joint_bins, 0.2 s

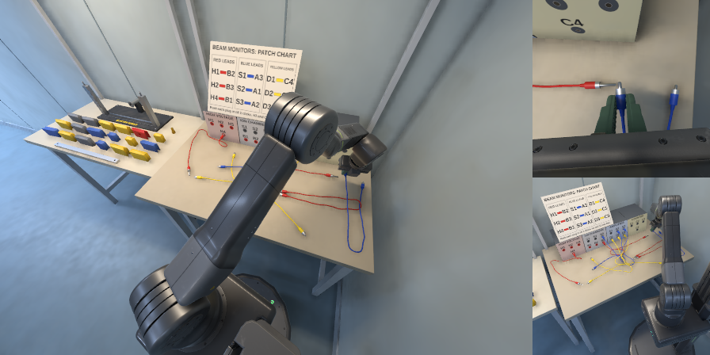R joints 105 60 51 18 51 -46, -134 -705 927, 15 -36 -92, -93 -38 0, 12. Torso joints 494. Base. Head -57 50. Camera -131 -68 1531, 35 -54 -77, -84 -54 0

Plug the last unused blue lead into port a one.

114 114 144 122 121 148 0 128 128 128 128 128 128
